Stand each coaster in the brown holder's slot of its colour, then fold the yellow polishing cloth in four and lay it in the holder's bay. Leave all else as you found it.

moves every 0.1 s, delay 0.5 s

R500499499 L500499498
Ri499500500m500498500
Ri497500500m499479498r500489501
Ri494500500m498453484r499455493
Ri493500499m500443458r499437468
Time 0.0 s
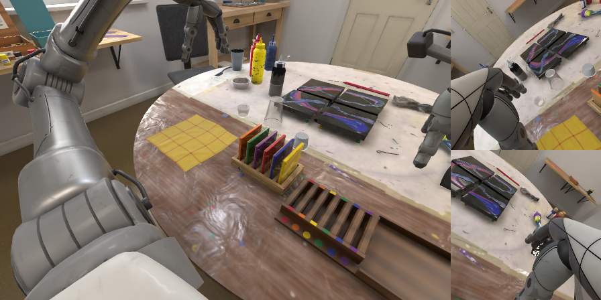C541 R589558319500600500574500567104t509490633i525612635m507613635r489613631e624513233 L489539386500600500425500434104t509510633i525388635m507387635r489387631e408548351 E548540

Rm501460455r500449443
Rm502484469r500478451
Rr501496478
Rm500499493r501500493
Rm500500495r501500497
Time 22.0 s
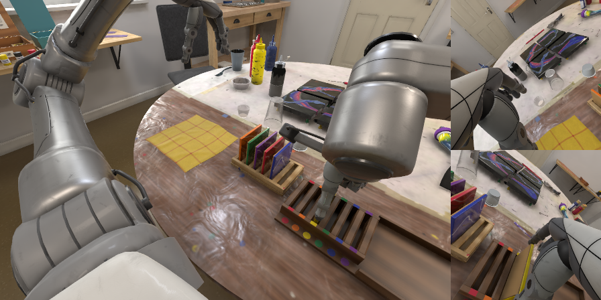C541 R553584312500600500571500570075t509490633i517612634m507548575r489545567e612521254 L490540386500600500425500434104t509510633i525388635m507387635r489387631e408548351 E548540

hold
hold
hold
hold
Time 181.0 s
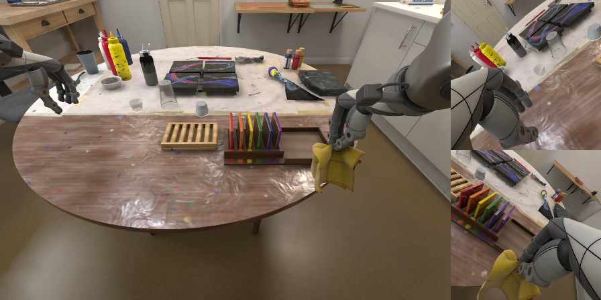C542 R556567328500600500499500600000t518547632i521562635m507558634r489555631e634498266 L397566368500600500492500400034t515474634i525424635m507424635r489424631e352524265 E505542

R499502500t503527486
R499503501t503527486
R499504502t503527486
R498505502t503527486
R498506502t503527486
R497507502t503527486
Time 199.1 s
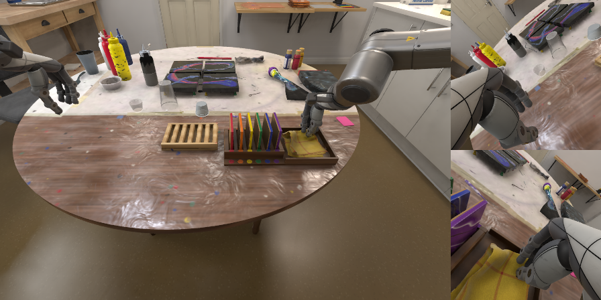C542 R562592374500600500500500600004t517541634i525561636m506561635r489561631e623511294 L397567368500600500492500400034t515474634i525424635m507424635r489424631e352524264 E505542

R497499497
R498499498
hold
hold
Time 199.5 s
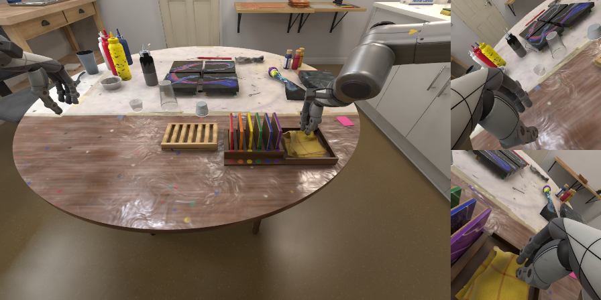C542 R559590372500600500500500600004t517541634i525560636m506561635r489561631e623509294 L397567368500600500492500400034t515474634i525424635m507424635r489424631e352524264 E505542

hold
R500500499
hold
R499501499
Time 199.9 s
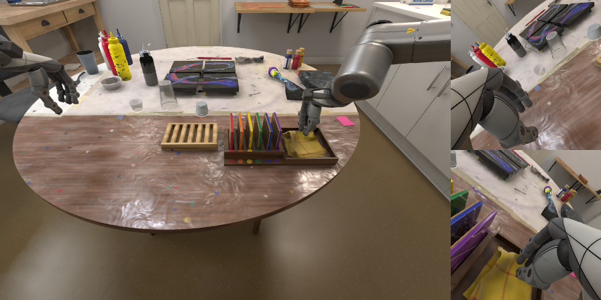C542 R558589371500600500500500600004t517541634i525560636m506561635r489561631e622509294 L397567368500600500492500400034t515474634i525424635m507424635r489424631e352524264 E505542

R498501500
R497502500
R496502500
R496503499
R496502499
R495502499
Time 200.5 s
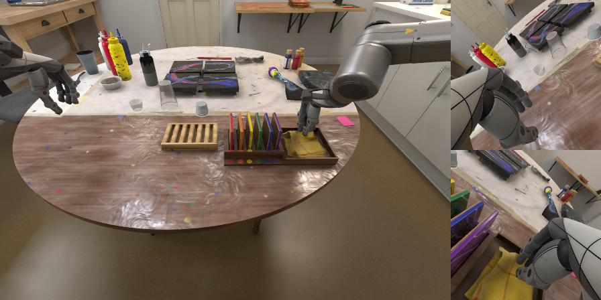C542 R557590371500600500500500600004t517541634i525560636m506561635r489561631e622509294 L397567368500600500492500400034t515474634i525424635m507424635r489424631e352524264 E505542

R495502499
R496502499
R496503498
R496503498
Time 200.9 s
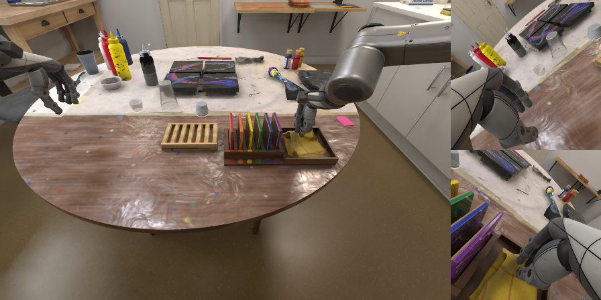C542 R555591372500600500500500600004t517541634i525560636m506561635r489561631e621509296 L397567368500600500492500400034t515474634i525424635m507424635r489424631e352524264 E505542

R496503498
R496503497
R496503497
R496502497
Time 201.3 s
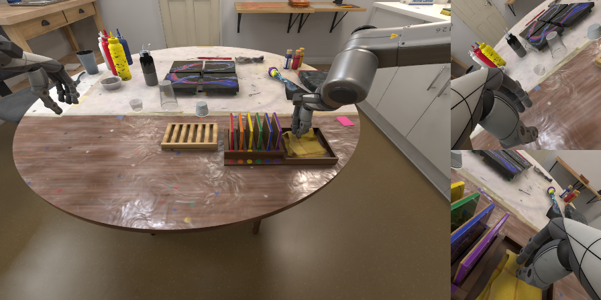C542 R553592372500600500500500600004t517541634i525560636m506561635r489561631e619509297 L397567368500600500492500400034t515474634i525424635m507424635r489424631e352524264 E505542

R496502498
R496502498
R497503499
R497503498
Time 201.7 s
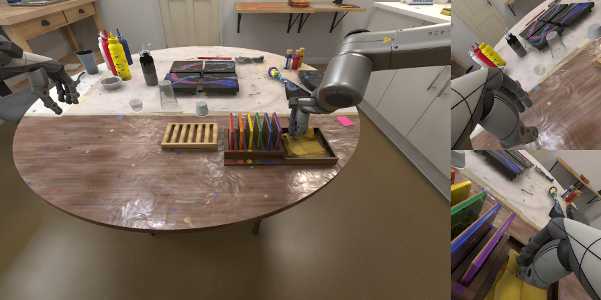C542 R551594371500600500500500600004t517541634i525560636m506561635r489561631e618510299 L397567368500600500492500400034t515474634i525424635m507424635r489424631e352524264 E505542

R497503498
R497503498
R498503499
R500502499
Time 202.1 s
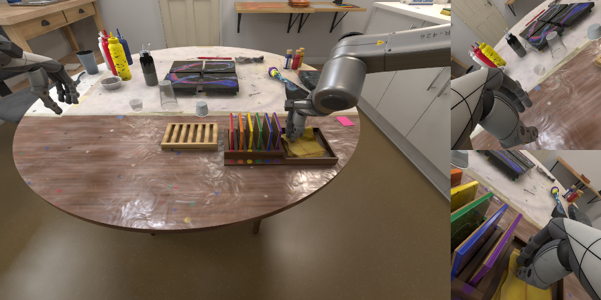C542 R549595370500600500500500600004t517541634i525560636m506561635r489561631e617510300 L397567368500600500492500400034t515474634i525424635m507424635r489424631e352524264 E505542

R501501499
hold
hold
R501499499
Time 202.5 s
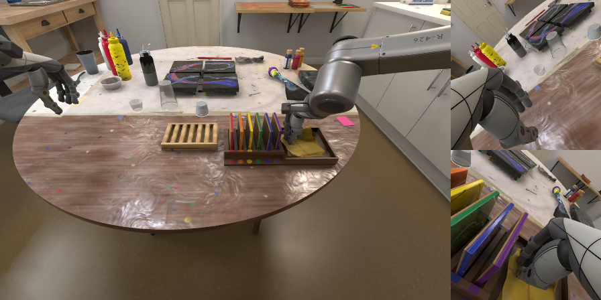C542 R548597370500600500500500600004t517541634i525560636m506561635r489561631e616511301 L397567368500600500492500400034t515474634i525424635m507424635r489424631e352524264 E505542

R501497499i500501499
R501493499e498495499
R500490500
R500487500
R502486499i500500501
R504485499
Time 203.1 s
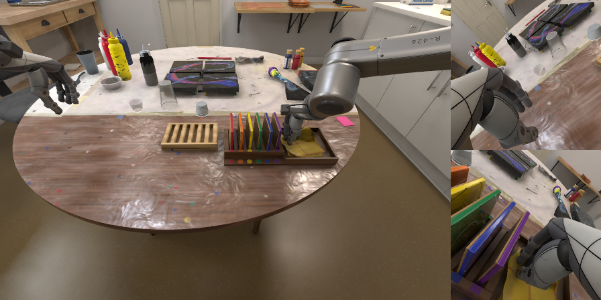C542 R548597370500600500500500600004t517541634i525560636m506561635r489561631e616511301 L397567368500600500492500400034t515474634i525424635m507424635r489424631e352524264 E505542

R506485499
R509487500
R511490501
R512493501
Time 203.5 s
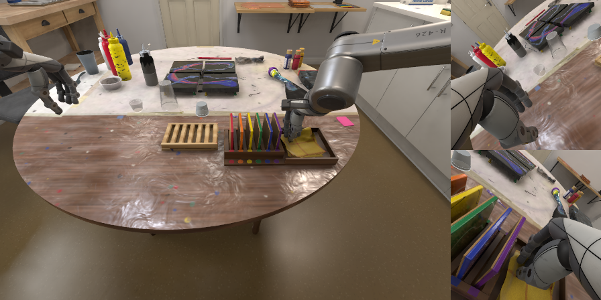C542 R548594370500600500500500600004t517541634i525561635m506561635r489561631e616509300 L397567368500600500492500400034t515474634i525424635m507424635r489424631e352524264 E505542

R513494501
R514494500
R515493500
R513494500
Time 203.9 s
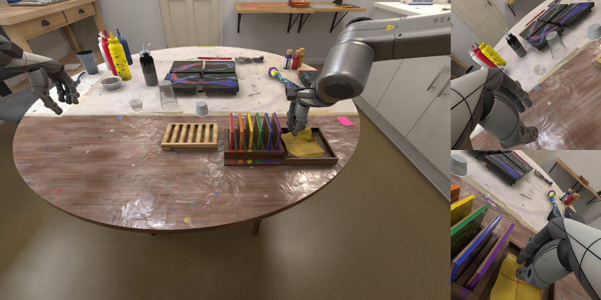C542 R550588370500600500500500600004t517541634i525561636m506561635r489561631e618507297 L397567368500600500492500400034t515474634i525424635m507424635r489424631e352524264 E505542

R510495499
R508496499
R506497499
hold
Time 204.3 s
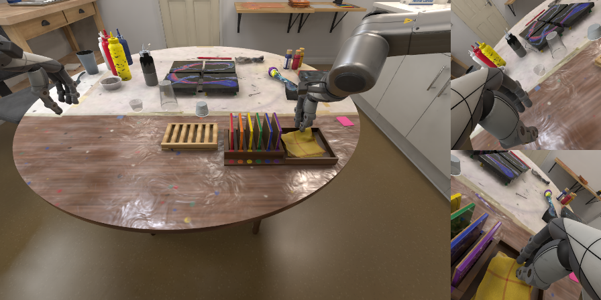C542 R555585371500600500500500600004t517541634i525561636m506561635r489561631e621507294 L397567368500600500492500400034t515474634i525424635m507424635r489424631e352524264 E505542

hold
hold
R501499499
Lt500502500i500499500m500498500r500499500
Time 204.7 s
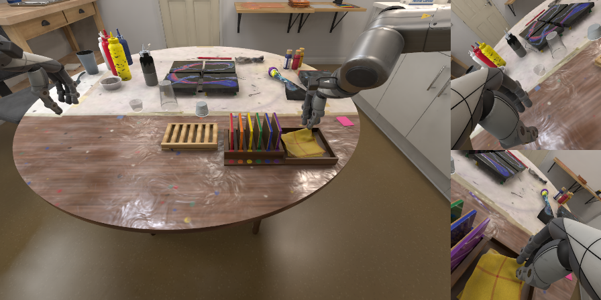C542 R559583371500600500500500600004t517541634i525561636m506561635r489561631e624507291 L397567368500600500492500400034t515474634i525424635m507424635r489424631e352524264 E505542

R501497499 Lt500503500i500498500r500498500
R501494499t500497501i500502500m500502500r500502500 L500498497t500502500i500499500m500499500r500499500
R501489498t499496501i500504500m500504500r500504500 L499497496t499504500i500496500m500496500r500496500
R502486498t500498500i500502500m500502500r500502500 L499496496t500501500i500499500m500499500r500499500
R503483497t499496500i500504500m500504500r500504500e500493494 L499495495t499504500i500496500m500496500r500496500
R505480495t500499500i500500499m500501500r500501500 L498494494t500501500i500499500m500499500r500499500
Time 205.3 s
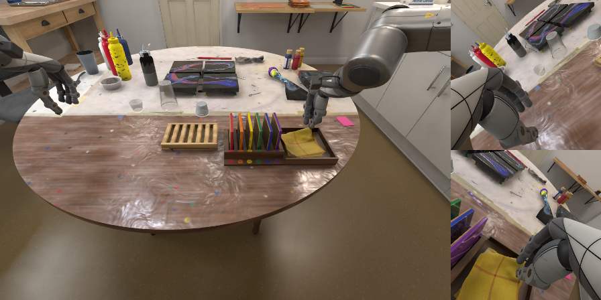C542 R560583371500600500500500600004t517541634i525561636m506561635r489561631e624507291 L397567368500600500492500400035t514475634i525424636m507423635r489423631e352524264 E505542

R506478492t499496500i500503500m500503500r500504500 L497494493t499504500i500496500m500496500r500496500
R507477490t500499500i500501500m500501500r500501500 L497493492t500501500i500499500m500499500r500499500
R508479487t499496500i500505500m500504500r500504500 L498493492t499504500i500496500m500496500r500496500
R508480485t500499500i500501500m500501500r500501500 L498493493t500501500i500499500m500499500r500499500
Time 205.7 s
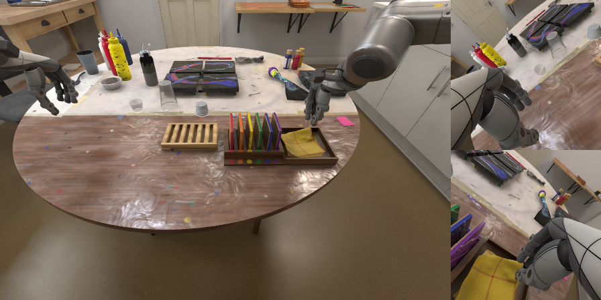C542 R561579371500600500500500600010t516538634i525564636m506564635r489564631e625506290 L396566367500600500492500400041t514478634i525421636m507421635r488420631e352524263 E505542

R507481483t499496500i500504500m500504500r500504500 L498493493t499504500i500496500m500496500r500496500
R507483481t499494500i500506500m500506500r500506500 L498494493t499506500i500494500m500494500r500494500
R507486479t499491500i500509500m500509500r500509500 L498494493t499509500i500491500m500491500r500491500
R508487479t498490499i500511500m500510500r500510500 L498493493t498510500i500490500m500490500r500489500
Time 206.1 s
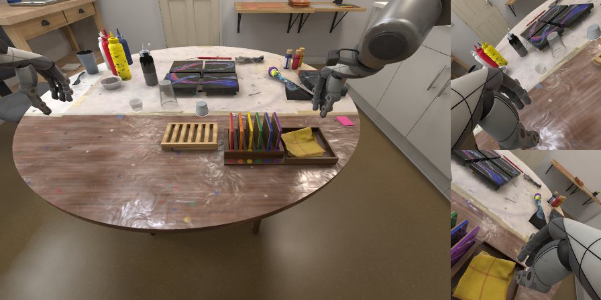C542 R563569368500600500500500600016t516535634i525566635m506567635r489567631e626503285 L395563364500600500492500400047t513481634i525417636m507417635r488417631e352522260 E505542

R508488478t498489499i500511500m500511500r500511500 L498493494t498511500i500489500m500489500r500489500
R508488478t498489500i500511500m500511500r500511500e508497482 L498494494t498511500i500489500m500489500r500489500
R508489478t498489500i500510500m500511500r500511500e508497481 L498495493t498511500i500489500m500489500r500490500
R507489477t498489500i500510500m500511500r500511500 L498495493t498510499i500491500m500490500r500490500
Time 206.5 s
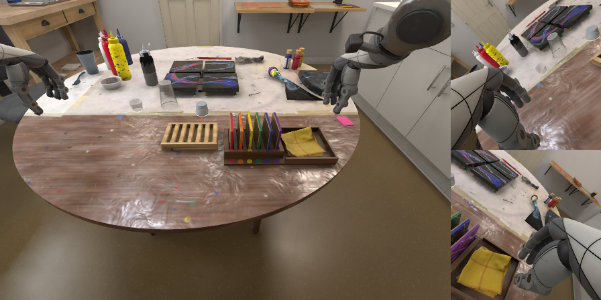C542 R566562361500600500500500600028t515529635i525572635m506573635r489573631e630501278 L394561362500600500492500400059t513486634i525412636m507411635r488411631e352521257 E505542

R507489478t498489500i500511500m500511500r500510500 L497494493t499508499i500493499m500492500r500492500
R507488480t498489500i500511500m500511500r500510500 L497494493
R506490483t498490500i500511500m500510500r500510500 L498495494
R505492487t498490500i500510500m500510500r500511500 L498496495t500501500
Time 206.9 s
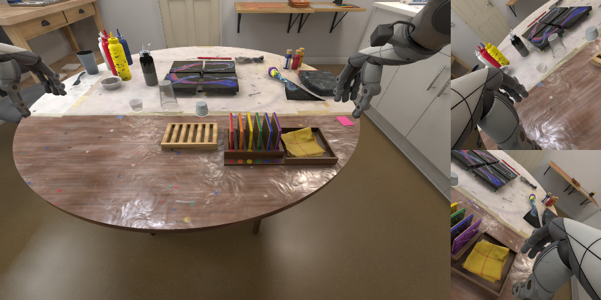C542 R569557352500600500500500600055t513515634i525587635m507587635r489587632e634501269 L393559360500600500492500400087t510501634i525397636m507397636r488397632e352519255 E505542

R503494491t499490499m500510500r500510500 L499497496
R502496493i500506500 L499498497
R501497495
hold
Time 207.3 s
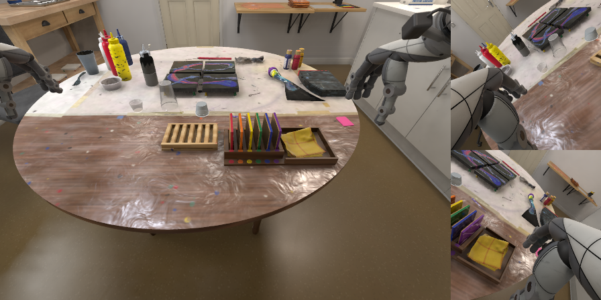C542 R572553343500600500500500600084t510501634i525601636m507601635r489601632e638501261 L391557357500600500492500400104t509510633i525391636m507388636r488387632e352518252 E505542

hold
hold
hold
R500500499
